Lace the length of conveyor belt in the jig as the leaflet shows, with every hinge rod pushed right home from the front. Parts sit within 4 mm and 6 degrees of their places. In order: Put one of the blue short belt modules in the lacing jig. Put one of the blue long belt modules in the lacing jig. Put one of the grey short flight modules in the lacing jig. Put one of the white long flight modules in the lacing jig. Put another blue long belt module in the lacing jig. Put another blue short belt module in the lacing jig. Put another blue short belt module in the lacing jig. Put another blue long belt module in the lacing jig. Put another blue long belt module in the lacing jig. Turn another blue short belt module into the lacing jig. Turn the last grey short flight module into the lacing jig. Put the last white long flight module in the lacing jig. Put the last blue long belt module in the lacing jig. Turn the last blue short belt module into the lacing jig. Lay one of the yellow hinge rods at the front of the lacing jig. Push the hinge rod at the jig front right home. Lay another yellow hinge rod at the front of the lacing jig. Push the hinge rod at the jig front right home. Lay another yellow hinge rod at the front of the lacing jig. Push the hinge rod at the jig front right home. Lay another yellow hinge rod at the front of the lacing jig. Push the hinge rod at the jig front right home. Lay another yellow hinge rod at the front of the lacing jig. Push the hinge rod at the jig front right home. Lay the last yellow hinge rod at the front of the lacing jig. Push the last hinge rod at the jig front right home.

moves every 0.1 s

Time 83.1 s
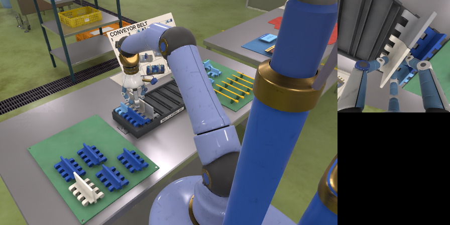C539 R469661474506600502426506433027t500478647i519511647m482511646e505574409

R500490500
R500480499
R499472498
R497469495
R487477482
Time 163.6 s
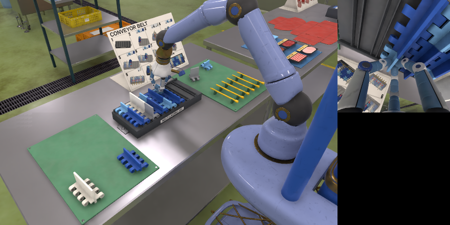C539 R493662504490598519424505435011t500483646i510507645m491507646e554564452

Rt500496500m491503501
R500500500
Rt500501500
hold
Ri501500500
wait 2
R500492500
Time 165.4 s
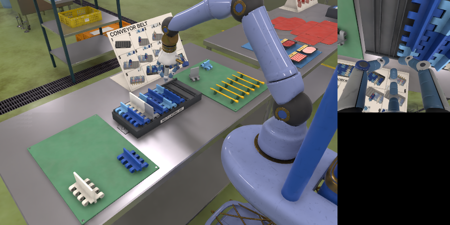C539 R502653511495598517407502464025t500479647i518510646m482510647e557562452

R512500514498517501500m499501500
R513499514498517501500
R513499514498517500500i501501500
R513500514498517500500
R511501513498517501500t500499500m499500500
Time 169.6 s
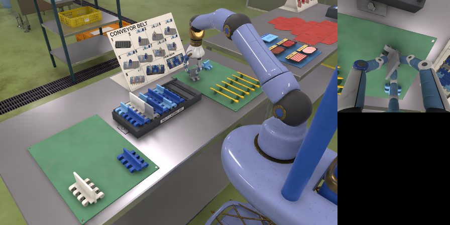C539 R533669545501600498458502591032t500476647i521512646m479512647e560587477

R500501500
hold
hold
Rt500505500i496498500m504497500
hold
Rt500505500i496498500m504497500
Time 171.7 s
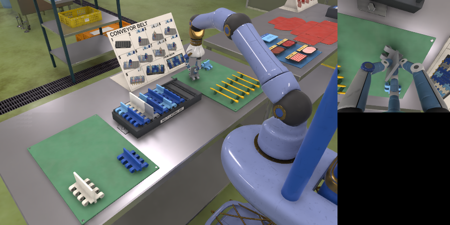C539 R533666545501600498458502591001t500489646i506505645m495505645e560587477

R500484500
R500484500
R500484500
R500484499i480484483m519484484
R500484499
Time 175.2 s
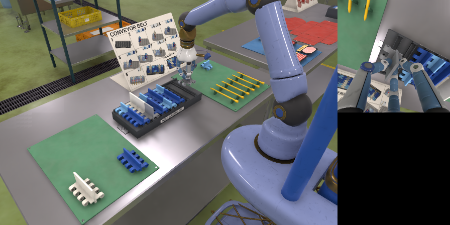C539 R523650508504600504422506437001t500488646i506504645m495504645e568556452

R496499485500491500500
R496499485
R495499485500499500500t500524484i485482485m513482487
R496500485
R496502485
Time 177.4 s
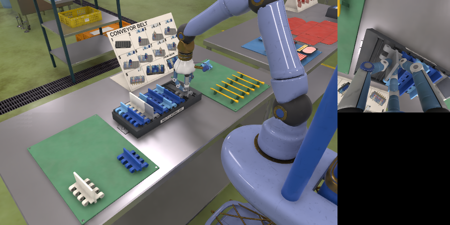C539 R520657495501600504424503435001t500488646i506503645m495504645e568554448

R500504500
R500504500
R500504499
R500504499
R500504500
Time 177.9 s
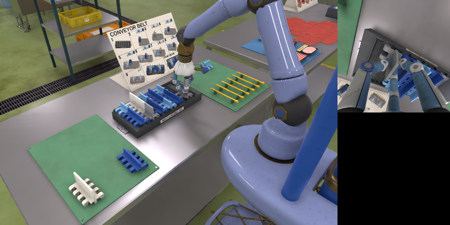C539 R520659495501600504424503435001t500488646i506503645m495504645e567555448

R500504500
R500504500
R500503500
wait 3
Rt500514492i492492494m506493495
Rt500501500i499500500m501500500
Rt500499500i501500500m499500500
Rt500498500i502500500m499500500
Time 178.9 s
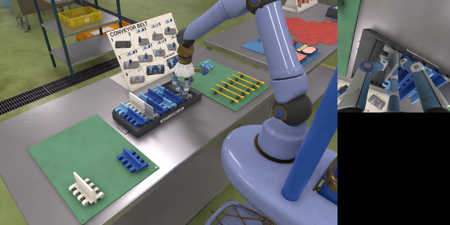C539 R520661495501600504424503435005t500485646i508505646m494505646e567555449

Rt500498499i502500499m498500499
Rt500498499i502500499m497500499
Rt500492500i510505500m488505500
Ri512506501m486506501
Rt500496501i508505502m490505502
Rt500500501i503502501m497502501
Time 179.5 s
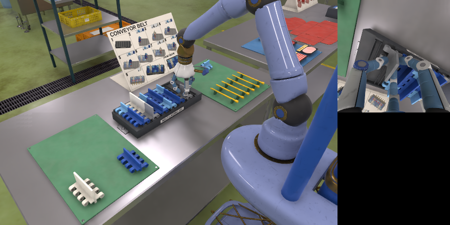C539 R520661495501600504424503435027t500477646i518510646m481510646e567555449

R500500500
Rt500501500
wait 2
R500491500
R500482500
R500474500
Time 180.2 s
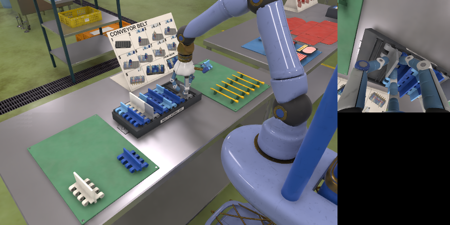C539 R520657495501600504424503435027t500479647i519511646m481511646e568554448

R498469497
R491474486
R482483473
R476492464501499500500
R473498460501499501500
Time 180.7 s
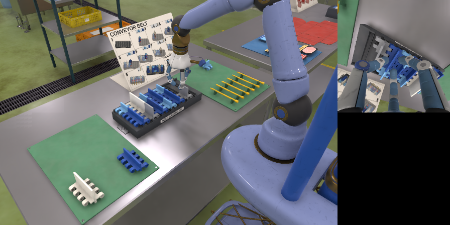C539 R513646485500600505425504434027t500479647i519511646m481511646e569550440

R472500459501499501500
R473499460501499501500
R473499460501499502500
R473500460t500499500i501501500m499501500
R473500460500499501500
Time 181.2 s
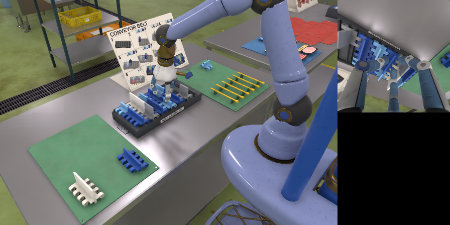C539 R498646463498600507425504433027t500478647i519511646m481511646e563549433

R472500459501499502500
R472499459501499502500
R473500460501499502500t500499500
R473500460
R473500460501499501500
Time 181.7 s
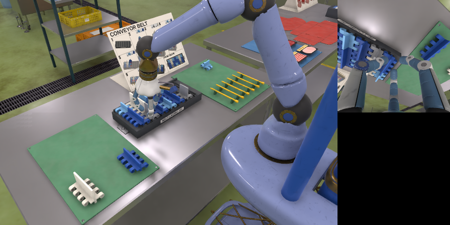C539 R483646440496599509426503432030t500477647i520512646m480512646e555552428

R472500459501498502500
R472500459i501500500m499500500
R473499460501499502500
R472500461501499502500
R472500461501499502500
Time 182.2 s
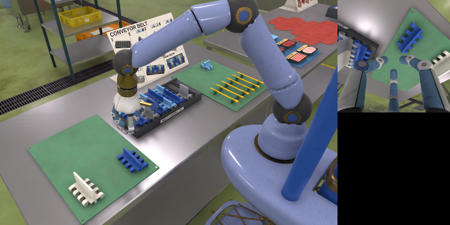C539 R468646418493599511428503431031t500477647i520512646m480512646e543558420

R472501461501499502500
R473501461501499502500
R473500460501499502500
R473500460501499502500
R472500459501499502500
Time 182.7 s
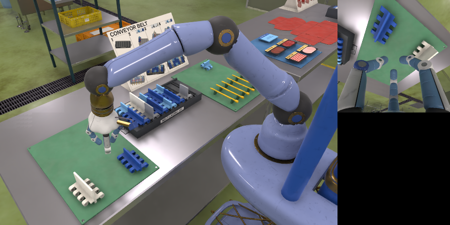C539 R453646396491599513429503430031t500477647i520512646m479512646e530569410

R472500460501499502500
R472501460
R475505465
R479511471
R487517481
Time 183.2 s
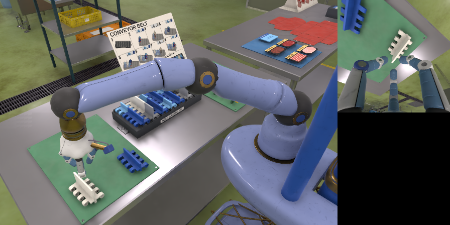C539 R439648376490598514430503429031t500477647i520512646m479512646e518591394

R494522491
R498519498
R499513500
R500506501
hold
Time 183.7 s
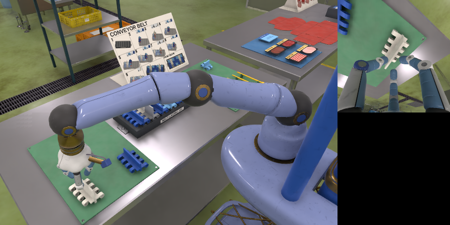C539 R438657374489598514430503429031t500477647i520512646m479512646e517595392

hold
hold
R500504501
R500510501500499501500
R500515501
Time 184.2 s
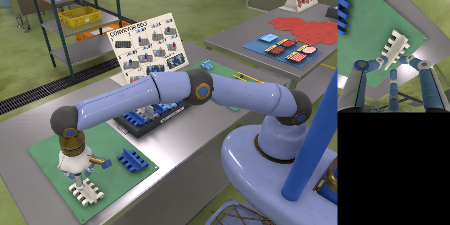C539 R437659374489598514430502429031t500477647i520512646m479512646e517595393

R500516501
R500516500
R501516500
R501513500
R500509500
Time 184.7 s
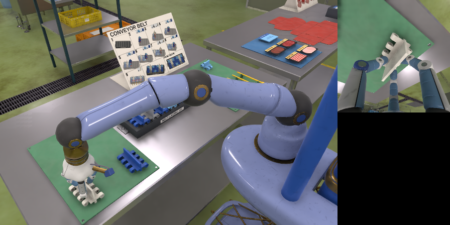C539 R438668375488598514430502428031t500477647i520512646m479512646e516596393

R500504500
R501501500
hold
hold
Rt500503500i498499500m502499500
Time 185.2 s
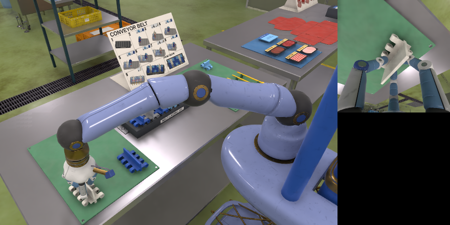C539 R438669375488598514430502428031t500477647i520512646m480512646e516596393

Rt500505500i496498500m504498500
Rt500505500i496498500
Rt500505500i496498500m504498500
Rt500505500i496498500m504498500
Rt500505500i496498500m504498500
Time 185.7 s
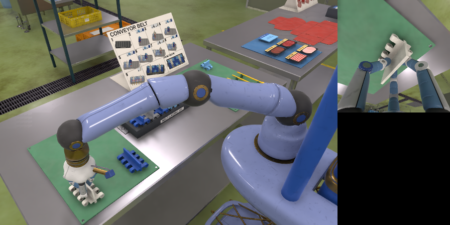C539 R438669375488598514430502428017t500485647i515509647m485509646e516596393

Rt500505500i496497500m504498500
Rt500505500i496497500m504498500
Rt500501500i495497500m504498500
Ri495497499m502499500
Rt500500499i494496499m499500500
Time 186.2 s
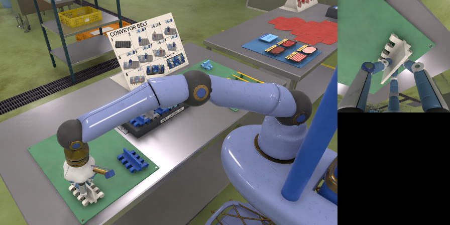C539 R438669375488598514430502428009t500487647i510507647m489507647e516596393

Ri494496499
Rt500510495i490493494m510493494
Rt500519490i482488486m521488487
Rt500525485i476484478m526484480
R500498500i478484481m521486484
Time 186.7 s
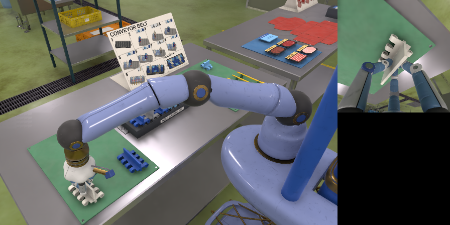C539 R438669375488598514430502428001t500489646i505505645m494505644e516596393

R500493500i479484481m519486484
R500487500m522486482
R500481500t500522486
R501476500
R501471501
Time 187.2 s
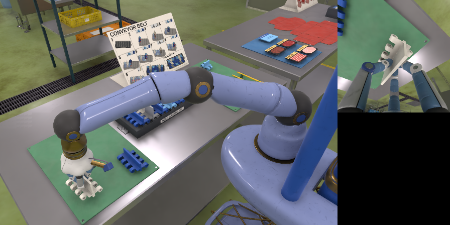C539 R438659375488598514430502428001t500489646i505505645m494506644e517594393

R501466502i480483481
R504465508
R508465516
R514472527
R519482536
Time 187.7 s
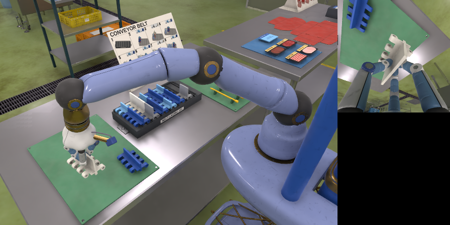C539 R442643383488598514430502428001t500489646i505505645m495506644e522582398

R521491541500501500500
R521496542i480482482
R521499541500501499500
R521499542
R521499542500501499500
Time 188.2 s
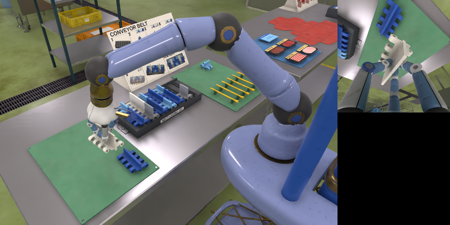C539 R453642406488598514429501429001t500489646i505505645m495505644e533566412

R521498542
R521499542501501499500
R521500542t499522487i481481482
R521499542
R521499541500501499500
